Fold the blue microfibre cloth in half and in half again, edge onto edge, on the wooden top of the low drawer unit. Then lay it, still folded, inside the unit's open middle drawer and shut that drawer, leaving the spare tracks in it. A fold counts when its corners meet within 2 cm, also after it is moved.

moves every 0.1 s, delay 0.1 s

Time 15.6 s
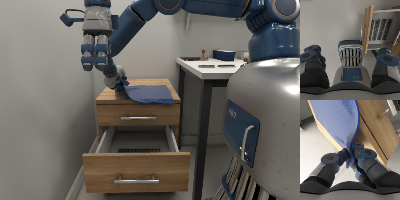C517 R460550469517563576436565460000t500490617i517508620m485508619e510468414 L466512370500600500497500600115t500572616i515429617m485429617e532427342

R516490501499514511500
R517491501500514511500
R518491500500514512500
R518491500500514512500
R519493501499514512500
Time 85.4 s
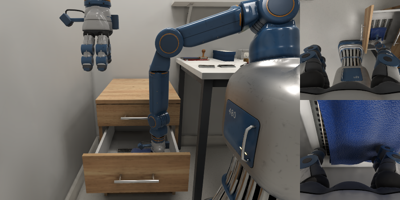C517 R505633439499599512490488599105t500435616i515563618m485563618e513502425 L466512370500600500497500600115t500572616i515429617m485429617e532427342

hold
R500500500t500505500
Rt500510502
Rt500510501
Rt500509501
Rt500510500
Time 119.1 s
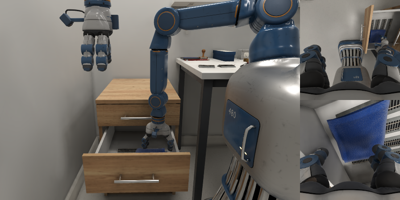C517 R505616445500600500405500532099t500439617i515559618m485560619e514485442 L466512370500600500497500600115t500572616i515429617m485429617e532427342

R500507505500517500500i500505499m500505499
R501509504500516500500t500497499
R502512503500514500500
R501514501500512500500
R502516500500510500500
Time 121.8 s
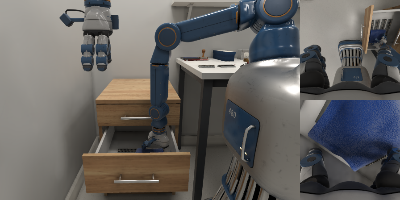C517 R506628447500600508427495568115t500428615i515583608m485583608e514497438 L466512370500600500497500600115t500572616i515429617m485429617e532427342

R501507500507500500500
R500507500
R500507500
R500507500
R500506500
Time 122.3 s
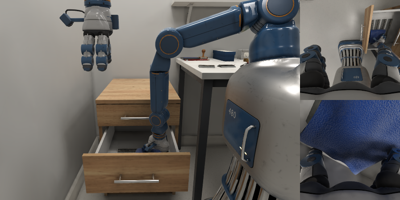C517 R506632447500599516427489568115t500428615i515583608m485583608e513502427 L466512370500600500497500600115t500572616i515429617m485429617e532427342

R500505500
hold
hold
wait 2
R500501500
hold
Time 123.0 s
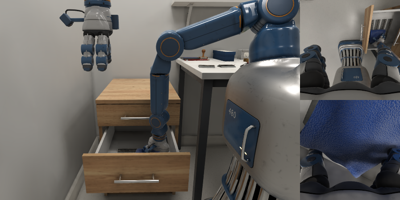C517 R506634447500599516427489568115t500428615i515583608m485583608e514504427 L466512370500600500497500600115t500572616i515429617m485429617e532427342

R500501500
hold
R501501498
R501501497
R500501495
R500501495
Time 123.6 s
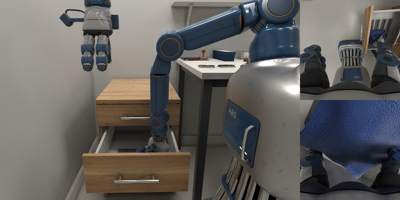C517 R506634447500599516427489568115t500428615i515583608m485583608e514505426 L466512370500600500497500600115t500572616i515429617m485429617e532427342

R501502494
R501502494
R501501494
R501502494
R501502494
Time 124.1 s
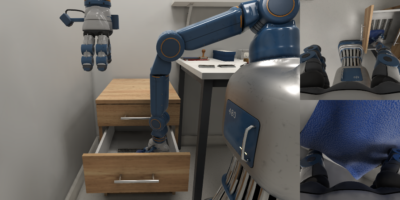C517 R506635444500599516427490568115t500428615i515583608m485583608e514505424 L466512370500600500497500600115t500572616i515429617m485429617e532427342

R500502496
hold
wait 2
R501501499501501501500
R501500498504502502500
R501499499507503502500
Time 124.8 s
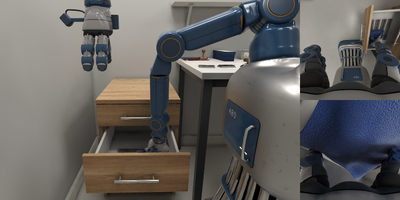C517 R506635443501599516427490568115t500427615i515583608m485583608e514505423 L466512370500600500497500600115t500572616i515429617m485429617e532427342

R503499501509507501500
R506500502509512500500
R507501502506515500500
R508501501504516501500
R509501499503517501500
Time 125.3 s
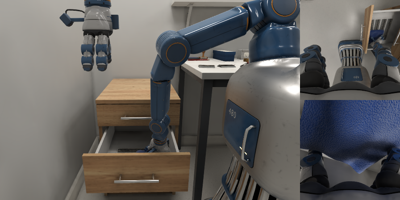C517 R508633443503596527437482575115t500427615i515583608m485583608e514507409 L466512370500600500497500600115t500572616i515429617m485429617e532427342

R509501497503517501500
R508502496503514501500
R506501497503511500500
R504502498502507500500
R499500501500497500500
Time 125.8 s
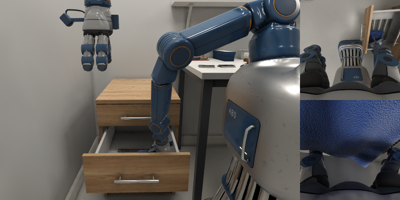C517 R512633443512595528461479590115t500428616i515583608m485583608e516508403 L466512370500600500497500600115t500572616i515429617m485429617e532427342

R498500501
hold
hold
hold
hold
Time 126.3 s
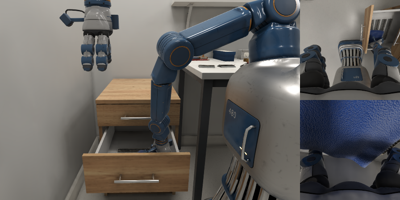C517 R512633443512595528459479589115t500428615i515583608m485583608e515508403 L466512370500600500497500600115t500572616i515429617m485429617e532427342

R501501499
hold
R500502497
R500502495
R501501495
R501502495
R501502495
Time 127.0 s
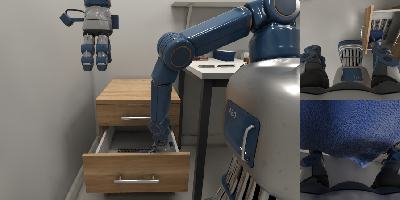C517 R512633442512595528459479589115t500428616i515583608m485583608e516508402 L466512370500600500497500600115t500572616i515429617m485429617e532427342

R501501495
R501502494
R500502495
R500502497
hold
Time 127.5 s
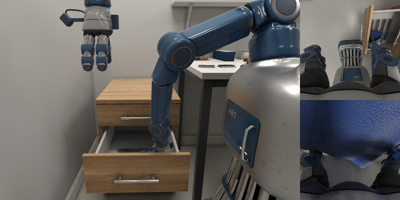C517 R512633439512595527459480589115t500428616i515583608m485583608e516508400 L466512370500600500497500600115t500572616i515429617m485429617e532427342

hold
R501497499
R501494499
R501490499
R501487499
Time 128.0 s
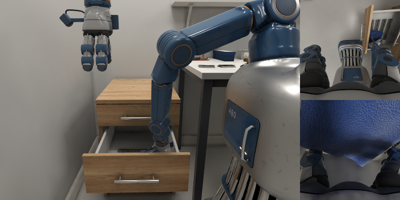C517 R512631439512595528459479589115t500428616i515583608m485583608e516507400 L466512370500600500497500600115t500572616i515429617m485429617e532427342

R500488500
R500491500
R501495499
R501498500
R500499500
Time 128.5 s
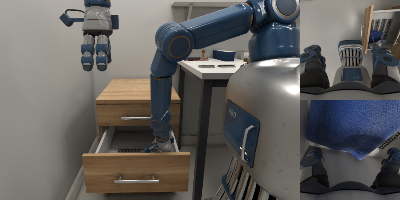C517 R513627438511595528459479589115t500428616i515583608m485583608e514502399 L466512370500600500497500600115t500572616i515429617m485429617e532427342

hold
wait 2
R499498501498498501500t500505500i500479509m500479509
R498496501497495501500t500512500i500473509m500473509
R497492503495492500500t500512500i500475507m500475507
R496489503493489501500t500511500i500481503m500482503
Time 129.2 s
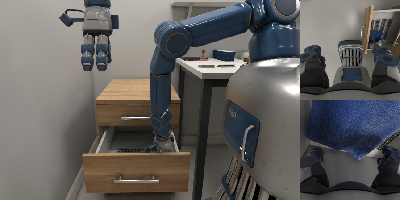C517 R512626439510596526456480588114t500433616i515570614m485570615e513499403 L466512370500600500497500600115t500572616i515429617m485429617e532427342

R494488503491486501500t500511499i500485501m500485501
R494488503491485501500t500511500i500486501m500487501
R494487504491485501500t500511500i500487500m500488500
R494486504491485501500t500512500i500488500m500488500
R494487504491485501500t500511500i500488500m500488500
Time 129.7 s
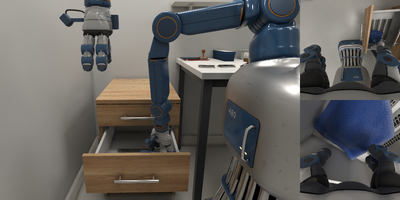C517 R509619440503599513435492576074t500450616i515546617m485546618e510488425 L466512370500600500497500600115t500572616i515429617m485429617e532427342

R494488503492485501500t500512500i500495500m500490500
R497488502494485501500t500505500i500495500m500495500
R499489500496484501500t500505500i500496500m500496500
R500491499497483500500t500502499i500497499m500498499
R501493498499483500500t500506499i500496499m500495499
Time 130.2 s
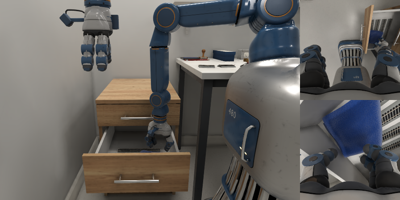C517 R506612442500600501415499553051t500462616i515536617m485535618e513481440 L466512370500600500497500600115t500572616i515429617m485429617e532427342

R502493498500483500500t500501500i500499500m500499500
R502492498500483500500t500504499i500497500m500497499
R502492498500483500500t500500501i500500501m500501500
R501493498500483500500
R501493497500484500500t500499500
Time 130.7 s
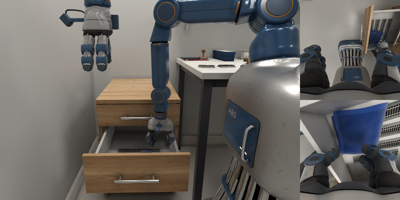C517 R507608441500600500403500522043t500466616i515532617m485532617e513477440 L466512370500600500497500600115t500572616i515429617m485429617e532427342

R502493498500485500500
R501495499500489500500
R501497499500493500500
hold
hold
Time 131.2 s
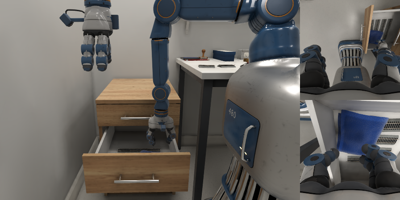C517 R508605440500600499400500498045t500465616i515533618m485533617e513474439 L466512370500600500497500600115t500572616i515429617m485429617e532427342

hold
R492499500
R483498500
R472497499
R465497499
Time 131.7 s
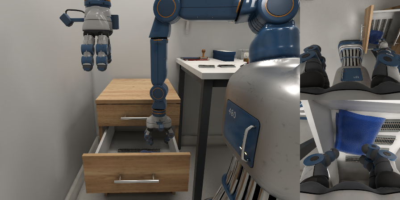C517 R504605440500600500400500498045t500465616i515533618m485533617e513474438 L466512370500600500497500600115t500572616i515429617m485429617e532427342

R470497499501499500500
R480498499
R489498500500500500500
hold
hold
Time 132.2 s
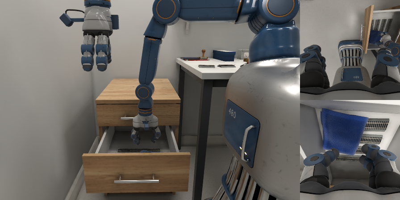C517 R491604439500600500400500497045t500465616i515533618m485533617e512475435 L466512370500600500497500600115t500572616i515429617m485429617e532427342

hold
R499494495501500500500t500504500i500494499m500496500
R497486488503500500500
R494478479505500500500t500504500m500496500
R491474470507500501500t500504500i500496500m500496500
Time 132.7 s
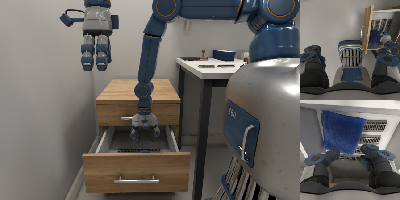C517 R490601437500600502400500497040t500468616i515530617m485531617e511472431 L466512370500600500497500600115t500572616i515429617m485429617e532427342

R490478461509500501500t500504500m500496500
R489485454511500500500t500502500i500499500m500499500
R491495451513500500500i500499500m500499500
R493504450514500500500t500502500i500498500m500499500
R496515454514500500500t500505498i500496499m500496499
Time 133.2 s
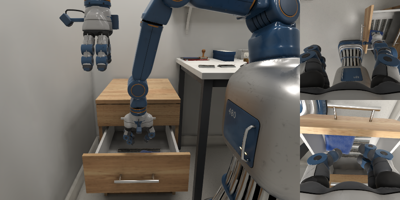C517 R485592415499598520400500497033t500472616i515527617m485527617e514467394 L466512370500600500497500600115t500572616i515429617m485429617e532427342

R498525461513500500500t500501500i501500500m500500501
R500535474511500500500t500503499i500497499m500497499
R500540488510499501500t500499501i500501500m500500501
R500538501508499501500
R500531509505500501500i500501501
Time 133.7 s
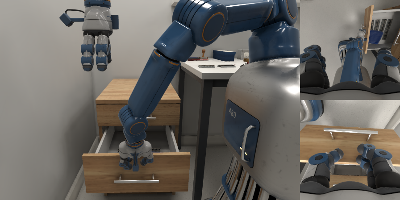C517 R484607397499591542400500497028t500475615i515524617m485525617e526492368 L466512370500600500497500600115t500572616i515429617m485429617e532427342

R500518515503500500500
R500507518
R499501523502500501500
R500500531504500500500
R501501538505500500500
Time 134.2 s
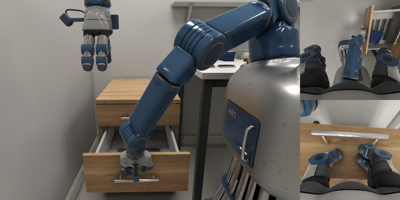C517 R483616403498588548400500497029t500474616i515525618m489525617e526504371 L466512370500600500497500600115t500572616i515429617m485429617e532427342

R501501541506501500500m494502501
R501500541507501500500m493502501
R500500541507500500500m493502500
R500499541507500500500m492501500
R500498541507500500500m494501500
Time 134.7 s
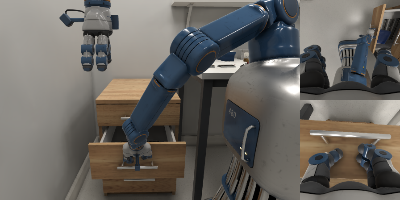C517 R483616425498582558400500497029t500474616i515525618m489525617e525508377 L466512370500600500497500600115t500572616i515429617m485429617e532427342

R500499541507500500500m493501500
R500499540507501500500m493501500
R500499540507501500500m492501501e496509520
R500498539507500501500m492501501e493507523
R500498535506500501500m492501500e495505521
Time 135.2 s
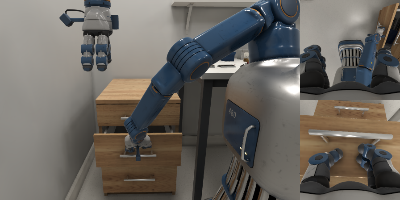C517 R482617446498574567400501497030t500474616i515525618m487526617e523514386 L466512370500600500497500600115t500572616i515429617m485429617e532427342

R500499530504500500500m492501500e497506517
R500499523
R500499518501500500500m496500500
R500499514m496500500
R501499513m497500500
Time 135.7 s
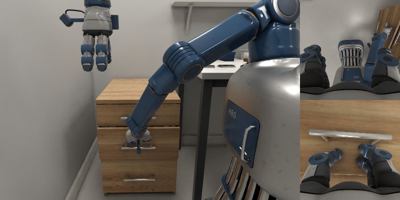C517 R482616460498570572400500496030t500474616i515525618m481526617e521517394 L466512370500600500497500600115t500572616i515429617m485429617e532427342

R501499510
R500500506m500500501
R499500502m505500500
hold
Rm504499500
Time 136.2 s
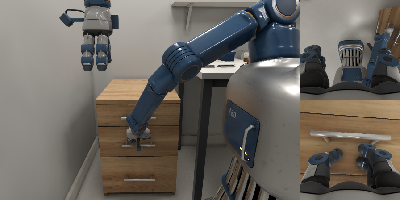C517 R482616465498569572400500497030t500474616i515525618m480526618e520517397 L466512370500600500497500600115t500572616i515429617m485429617e532427342

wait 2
Rm501500500
R501499501
R500499504
R500500505
R500500506
